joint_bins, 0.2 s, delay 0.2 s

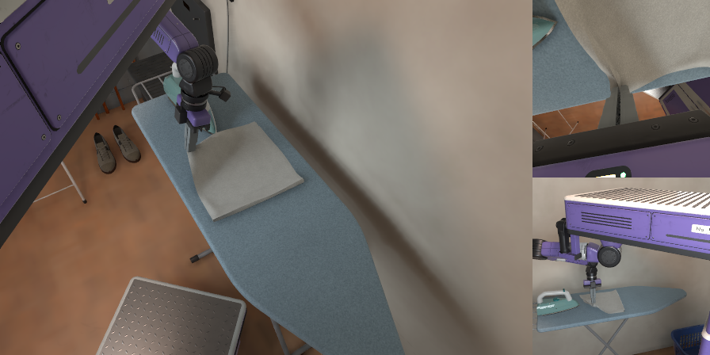R joints -26 92 123 143 102 73 110, 496 -97 976, -16 17 -97, -72 -70 0, 2. Torso joints 555. Camera -186 -484 1814, 59 15 -79, 23 -97 -1

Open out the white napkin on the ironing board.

121 124 140 126 145 123 132 0 128
